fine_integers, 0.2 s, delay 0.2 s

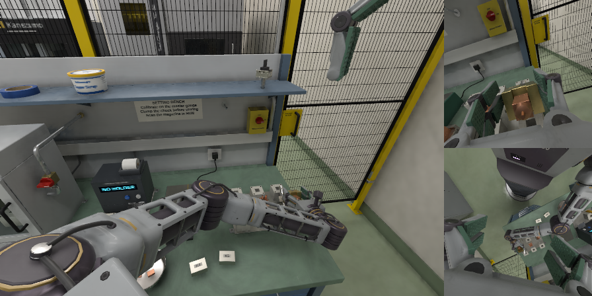R 350 27 711, 0 0 -100, 0 100 0, 112. L 752 175 166, 69 68 -24, 71 -71 0, 69. Camera 100 56 753, 67 52 -52, 61 -79 0
34997,2738,71140,9,-31411,25,11191,75226,17485,16580,-19998,-8275,-15598,6854

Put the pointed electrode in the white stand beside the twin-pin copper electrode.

35234,2727,71056,2,-31404,22,11194,75036,17288,17489,-20176,-8338,-15432,5854
